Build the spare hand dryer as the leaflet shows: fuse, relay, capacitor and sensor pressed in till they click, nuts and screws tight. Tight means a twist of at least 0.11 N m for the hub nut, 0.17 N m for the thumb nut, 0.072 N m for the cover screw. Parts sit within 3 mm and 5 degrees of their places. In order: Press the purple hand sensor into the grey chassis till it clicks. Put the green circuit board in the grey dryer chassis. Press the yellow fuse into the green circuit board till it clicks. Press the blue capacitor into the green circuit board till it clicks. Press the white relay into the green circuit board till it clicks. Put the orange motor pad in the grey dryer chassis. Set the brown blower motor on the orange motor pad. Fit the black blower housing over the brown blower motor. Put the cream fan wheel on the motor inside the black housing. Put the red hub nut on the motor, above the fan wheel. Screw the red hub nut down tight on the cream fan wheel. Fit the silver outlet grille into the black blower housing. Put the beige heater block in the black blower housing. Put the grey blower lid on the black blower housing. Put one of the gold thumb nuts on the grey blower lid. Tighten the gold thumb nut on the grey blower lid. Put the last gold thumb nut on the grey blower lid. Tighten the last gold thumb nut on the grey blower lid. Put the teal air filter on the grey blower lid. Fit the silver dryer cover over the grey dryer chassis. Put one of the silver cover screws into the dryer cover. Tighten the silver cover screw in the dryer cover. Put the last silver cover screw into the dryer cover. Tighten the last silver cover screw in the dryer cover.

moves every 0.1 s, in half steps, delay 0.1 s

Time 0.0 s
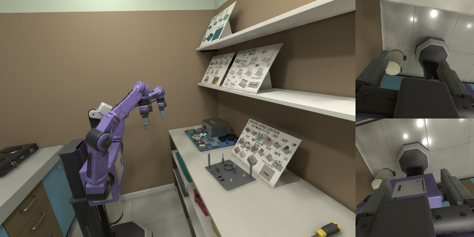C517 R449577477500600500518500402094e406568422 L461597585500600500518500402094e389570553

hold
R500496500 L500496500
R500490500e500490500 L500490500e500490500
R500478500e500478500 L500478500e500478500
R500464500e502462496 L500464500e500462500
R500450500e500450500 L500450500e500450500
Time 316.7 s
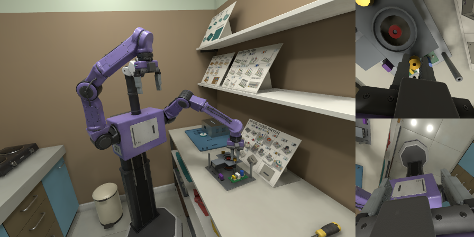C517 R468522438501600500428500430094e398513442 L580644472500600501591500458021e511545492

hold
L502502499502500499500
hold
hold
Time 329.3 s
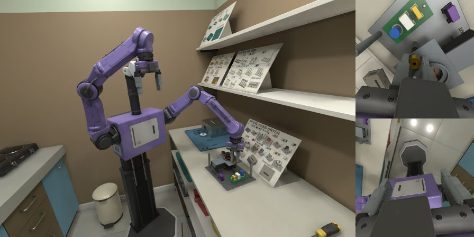C517 R468522438501600500428500430094e398513443 L579644472500600500431500572023e532541521

L500500497498636501515
L500500497500562500508
L500500500500474500500
L498500501500402500500
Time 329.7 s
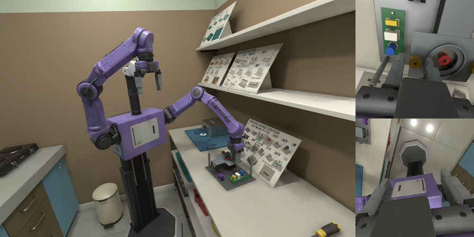C517 R468522438501600500428500430094e398513443 L580644472500600500475500597031e535543526

L498498501500366500500
L498498501500354500500
L500500500500350500500
L500500500500348500500
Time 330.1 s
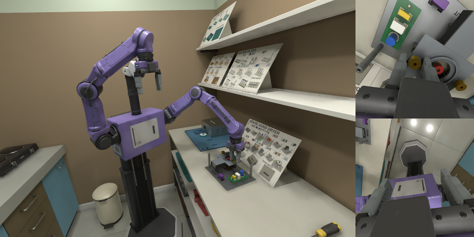C517 R468522438501600500428500430094e398513443 L579644472500600500420500560031e530541519

L500500500500348500500
L500500500500348500500e461494442
L500498500500348500500
L500498500500348500500
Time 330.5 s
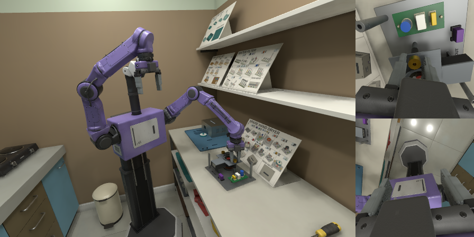C517 R468522438500600500428500430094e398513443 L579644472500600500403500474031e524539511

L500498500500348500500
L500500500501350502500
L500500500501350502500
L502500499500350500500
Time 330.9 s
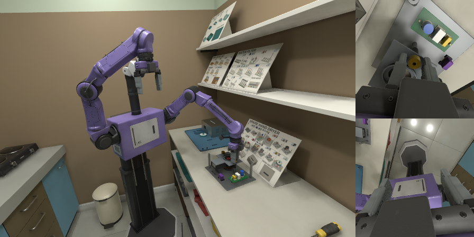C517 R468522438500600500428500430094e398513443 L579644472500600500452500412031e519540504

L502500499500348500500
L500500500500348500500
L500500500500348500500
L500500500500348500500
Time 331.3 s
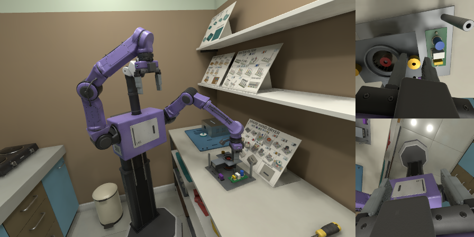C517 R468522438500600500428500430094e398513443 L579644472500600500520500402031e515542498

L500500500500348500500e474520464
L500500500500348500500
L500498500500356500500
L500500500500394500500
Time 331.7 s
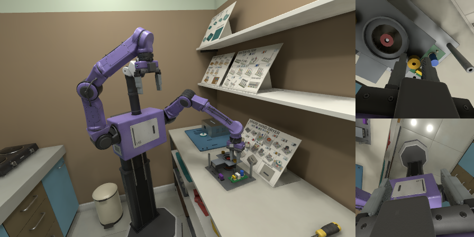C517 R468522438501600500428500430094e398513443 L580644472500600500590500455031e512545493

L500500500500438500500
hold
hold
hold
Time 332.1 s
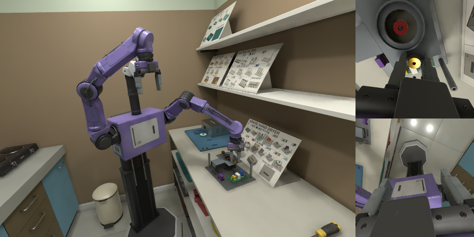C517 R468522438501600500428500430094e398513443 L580644472500600500598500481031e511546492

hold
hold
L500500500500544500494
L500500500500588500500
L500500500500628500494e514488519
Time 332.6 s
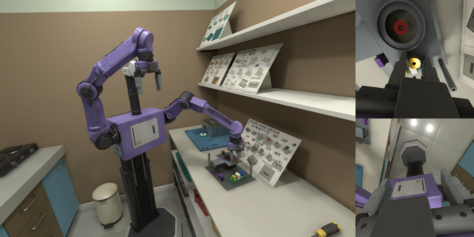C517 R468522438501600500428500430094e398513443 L579644472500600500594500466025e511545493

L500500500500644500500
L503500500500650500494
L502500499500652500500
L502500499500652500494
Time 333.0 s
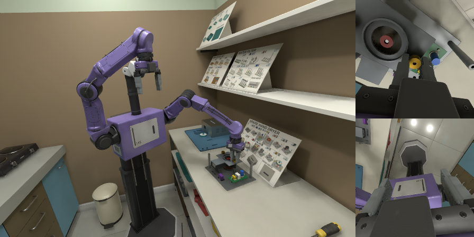C517 R468522438501600500428500430094e398513443 L579644472500600500552500415023e514543497

L502500499500652500500
L502500499498652501500
L502500499498652501500e528488539
L502500499498652501500
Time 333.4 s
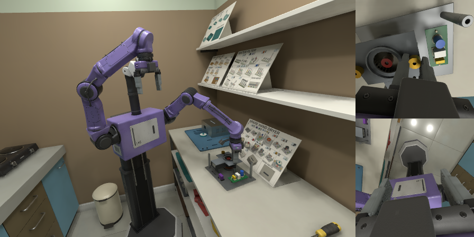C517 R468522438501600500428500430094e398513443 L579644472500600501465500406023e518541503

L502500499498652501500
L503500498498652501500
L502500499498652501500
L500500497498652501500
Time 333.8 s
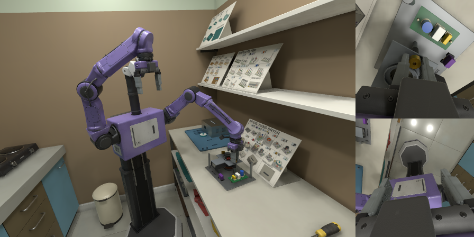C517 R468522438501600500428500430094e398513443 L579644472500600501408500461023e523540509

L500500497498652501500
L500500497498652501500
L500500497498652501500
L500500497498652501500
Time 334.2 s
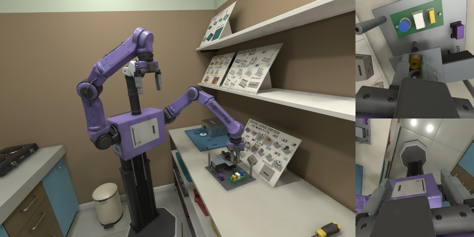C517 R468522438501600500428500430094e398513443 L579644472500600501408500539023e528540517

L500500497498652501500
L500500497498652501500
L500500497498636501515
L500498497498562501508
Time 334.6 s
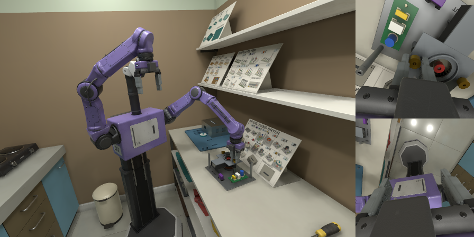C517 R468522438501600500428500430094e398513443 L580644472500600500464500593031e534543525

L500500500500474500500
L498498501500402500500
L498498501500366500500
L497498500500352500500
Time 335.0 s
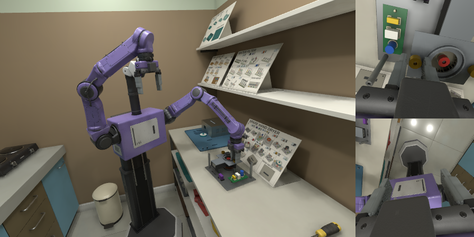C517 R468522438500600500428500430094e398513443 L580644472500600500449500586031e532542523

L500500500500350500500
L500500500500348500500
L502500499500348500500e461492442
L500500500500348500500
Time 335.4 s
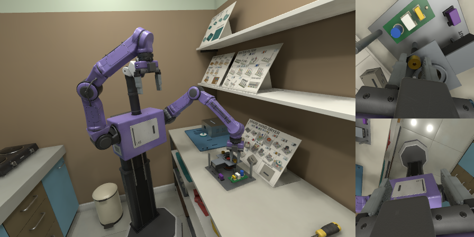C517 R468522438500600500428500430094e398513443 L579644472500600500403500524031e527540515

L500500500500348500500
L500498500500350500500
L500500500500350500500
L500500500501350502500
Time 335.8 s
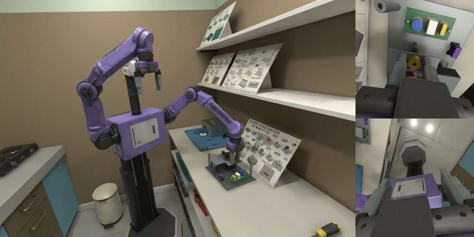C517 R468522438501600500428500430094e398513443 L579644472500600500416500446031e521540507

L500500500501348502500
L500498500500348500500
L500500500500348500500
L500500500500348500500
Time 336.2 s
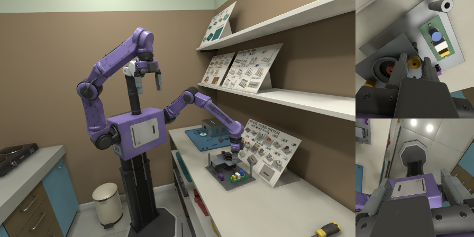C517 R468522438500600500428500430094e398513443 L579644472500600500490500400031e517541501

L500500500500348500500
L500500500500348500500e473520463
L500500500500348500500
L500500500500350500500
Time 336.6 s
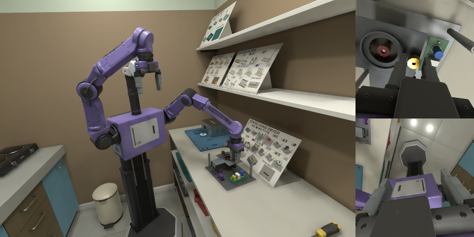C517 R468522438500600500428500430094e398513443 L579644472500600500557500418031e513544495

L500498500500356500500
L500500500500394500500
L500500500500444500494
L500500500500518500500
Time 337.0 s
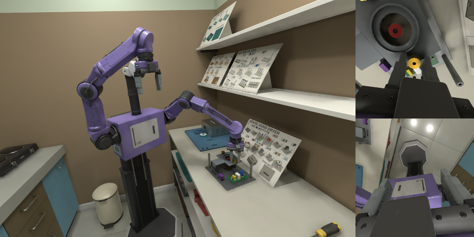C517 R468522438501600500428500430094e398513443 L579644472500600500597500475031e511546492

L500500500500580500494e509494509
L500500500500622500500
L502500499500642500494
L502500499500650500500
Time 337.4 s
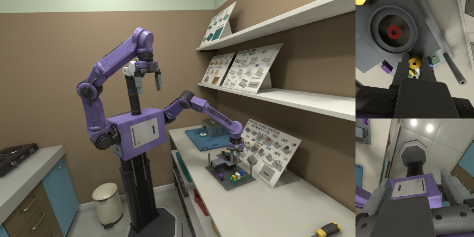C517 R468522438501600500428500430094e398513443 L579644472500600500575500434022e512544494

L502500499500652500494
L502500499500652500500
L502500499498652501500
L502500499498652501500e527486537
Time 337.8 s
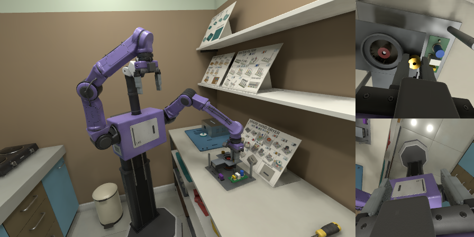C517 R468522438501600500428500430094e398513443 L579644472500600501515501401022e516542499

L502500499498652501500
L502500499498652501500
L502500499500652500500
L502500499500652500500
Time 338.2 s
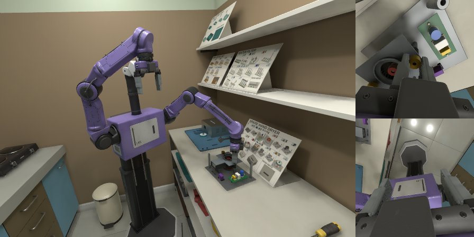C517 R468522438501600500428500430094e398513443 L579644472500600500438500421022e521540505

L502500499500652500500
L500500500498652501500
L502500499498652501504
L502500499498652501500
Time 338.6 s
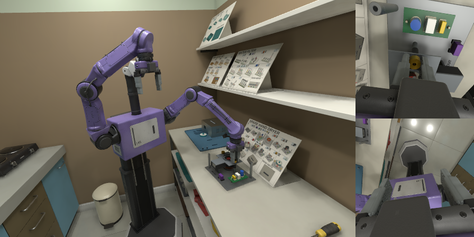C517 R468522438501600500428500430094e398513443 L579645472500600501400500500021e526540513

L502500499498652501500
L502500499498652501500
L502500499498650501500
L502500499500650500500
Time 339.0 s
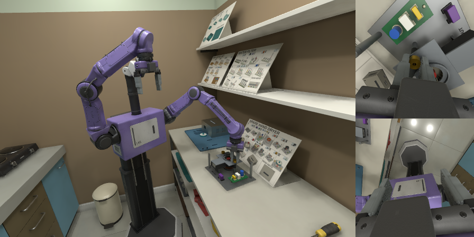C517 R468522438501600500428500430094e398513443 L579645472500600500424500565021e531541521

L502500499500644500500e529518543
L502500499500606500500
L502500499498564501500
hold
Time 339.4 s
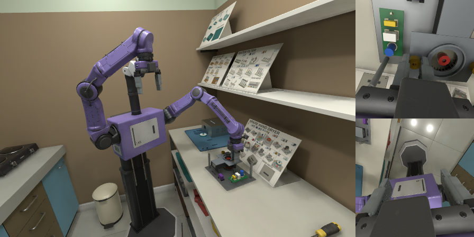C517 R468522438501600500428500430094e398513443 L579645472500600501484499599021e535544526

hold
hold
hold
L502498499499454498515
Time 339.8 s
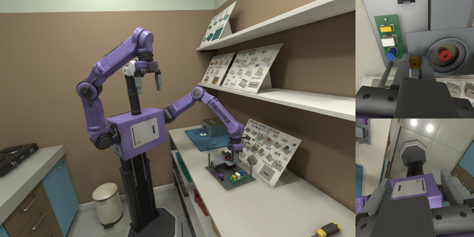C517 R468522438501600500428500430094e398513443 L579645472500600500492500600021e536544527

L502498499499408498509
L500500500500370500500
L498500501500354500500
L498500501500350500500
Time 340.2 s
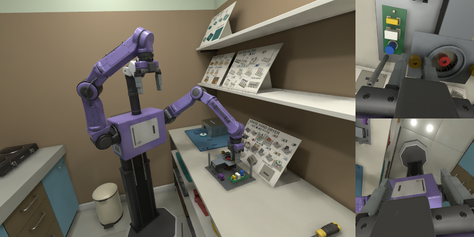C517 R468522438500600500428500430094e398513443 L580645472500600500450500587030e532541522

L500498500500348500500
L500500500500348500500
L502500499500348500500
L500500500500348500500
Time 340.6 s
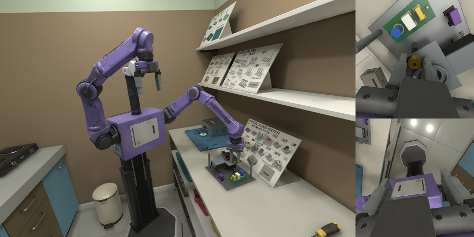C517 R468522438500600500428500430094e398513443 L580644472500600500403500524030e527540514

L500498500500350500500
L500498500500350500500
L500500500500350500500
L500500500500348500500e467510450
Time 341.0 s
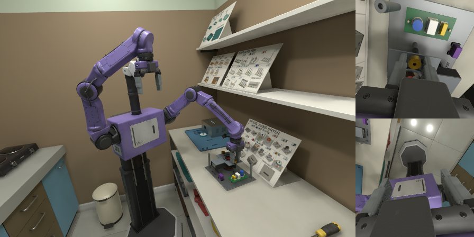C517 R468522438501600500428500430094e398513443 L580644472500600500416500446030e521540507

L500500500500348500500
L500500500500348500500
L500500500500348500500
L500500500500348500500
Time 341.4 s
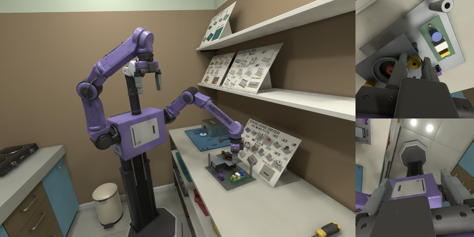C517 R468522438500600500428500430094e398513443 L580645472500600500480500402030e517541500

L500498500500348500500
L500500500500348500500
L500500500500350500500e475520466
L499500498500350500500
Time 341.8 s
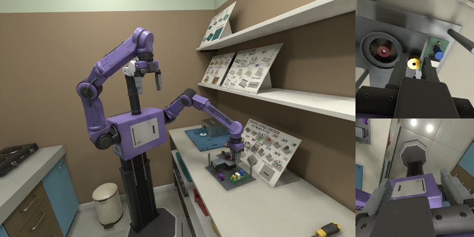C517 R468522438501600500428500430094e398513443 L579645472500600500557500418030e513544495

L500500500500356500500
L500498500500392500500
L500498500500444500494
L500500500500518500500
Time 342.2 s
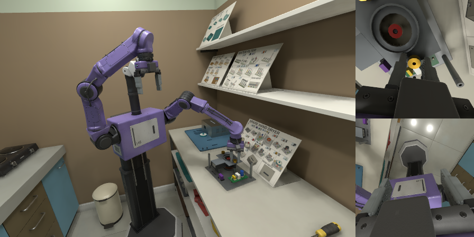C517 R468522438501600500428500430094e398513443 L579644472500600500597501478024e511546492

L500500500499580498494
L500500500499622498500
L502500499500642500500
L502500499500650500500
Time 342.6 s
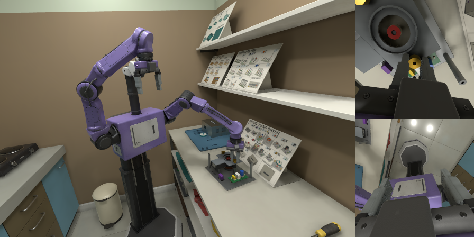C517 R468522438501600500428500430094e398513443 L579644472500600500575500434023e512544494

L502500499500652500494
L502500499498652501500
L502500499498652501500
L502500499498652501500
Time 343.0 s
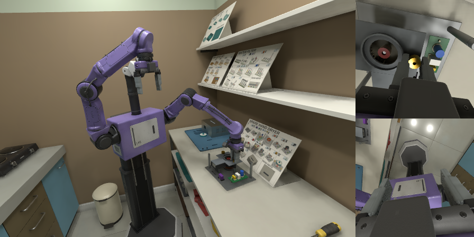C517 R468522438501600500428500430094e398513443 L579644472500600500514500401023e517541500

L502500499500652500500
L502500499500652500500
L502500499500652500500
L502500499498652501500
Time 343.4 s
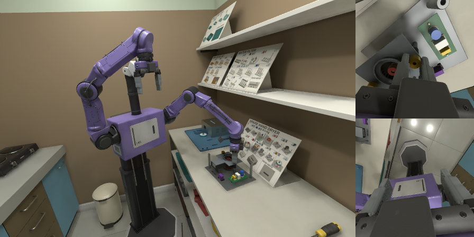C517 R468522438501600500428500430094e398513443 L579645472500600500431501428023e521540507

L502500499498652501500
L502500499498652501500e533502545
L500500497498652501500
L500500497498652501500
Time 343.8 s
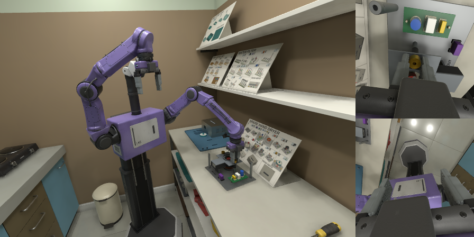C517 R468522438501600500428500430094e398513443 L579645472500600500400500490023e526540514

L500500497500652500500
L500500497500652500500
L500500497498652501500
L500500497498652501500
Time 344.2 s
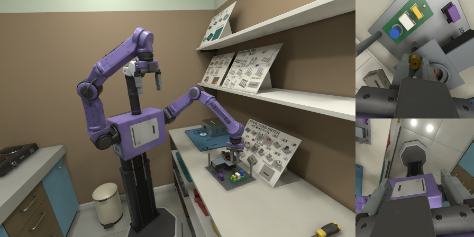C517 R468522438501600500428500430094e398513443 L579645472500600501424500565023e532541521

L500500497498636501515
L500500497498562501508
L499500498500474500500
L498500501500402500500
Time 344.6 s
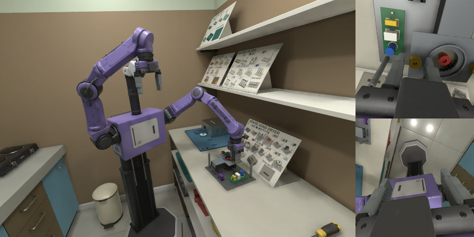C517 R468522438501600500428500430094e398513443 L580645472500600500475500597031e535544526

L498498501500366500500
L498498501500352500500
L500500500500350500500
L500500500500348500500
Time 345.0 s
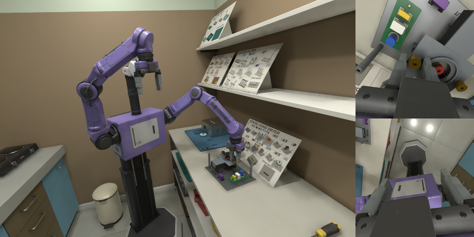C517 R468522438501600500428500430094e398513443 L579645472500600500420500560031e530541519

L502500499500348500500
L500500500500348500500
L500500500500348500500
L500500500500348500500
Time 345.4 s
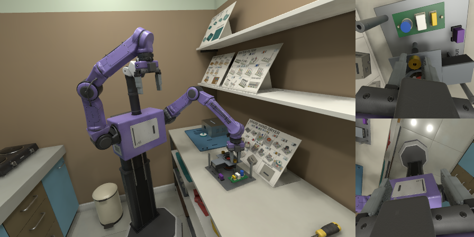C517 R468522438500600500428500430094e398513443 L580645472500600500401500484031e525540512

L500500500500348500500
L500500500500350500500
L500498500500350500500
L500498500500350500500
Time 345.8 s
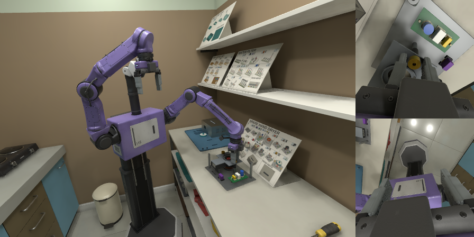C517 R468522438500600500428500430094e398513443 L580645472500600500444500417031e520540505

L500498500500348500500
L500500500500348500500
L500500500500348500500e471518459
L500500500500348500500
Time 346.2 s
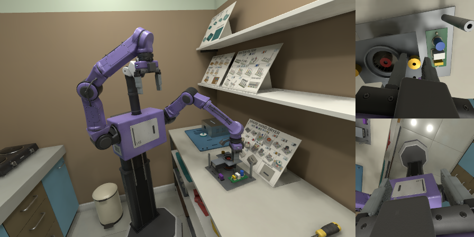C517 R468522438501600500428500430094e398513443 L580645472500600500521500402031e516542499

L500500500500348500500
L500500500500348500500
L500498500500356500500
L500500500500394500500
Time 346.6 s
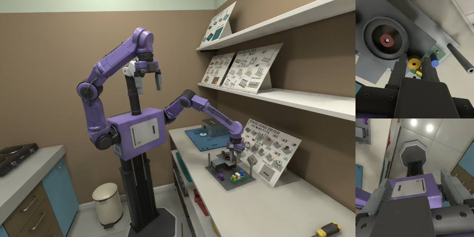C517 R468522438501600500428500430094e398513443 L580645472500600500590500456031e512545494

L500500500500438500500
hold
hold
hold
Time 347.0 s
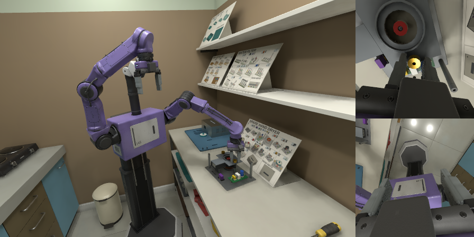C517 R468522438501600500428500430094e398513443 L580645472500600500598500481031e511546493

hold
hold
L499500498500544500494
L500500500500590500500e508492511
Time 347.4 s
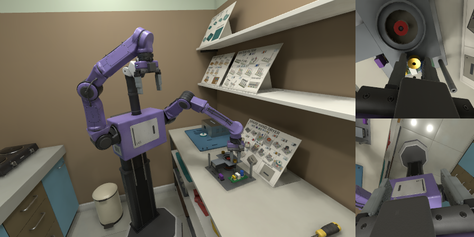C517 R468522438501600500428500430094e398513443 L579645472500600500596500473025e511546493

L500500500500628500494
L500500500499644498500
L502498499499650498500
L502498499498652501500
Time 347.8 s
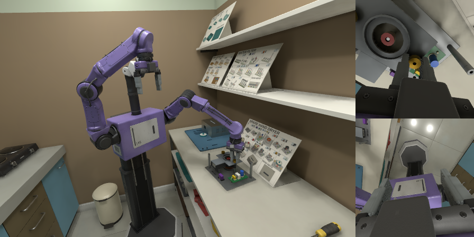C517 R468522438501600500428500430094e398513443 L579645472500600500561500420023e514543496

L502498499500652500494
L502500499500652500500e525488534
L499500498500652500500
L499500498500654500500
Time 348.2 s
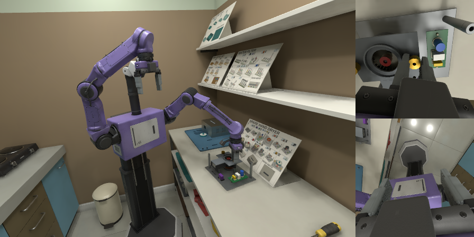C517 R468522438501600500428500430094e398513443 L579645472500600500475500403023e518541501

L500500500500654500494
L502500499498654501500
L500500500498654501500
L500498500500654500500
